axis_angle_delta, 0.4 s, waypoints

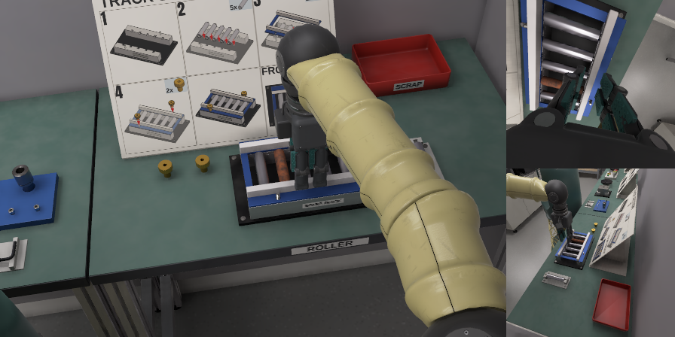R 674 -42 935, -1 0 -100, -53 -85 0, 29. Camera 219 -543 1700, 38 55 -74, 77 -63 -7

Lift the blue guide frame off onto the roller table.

position: 0.0 0.0 -1.1; rotation: -0.38 -0.90 -0.23 0.1; gripper: 3.0
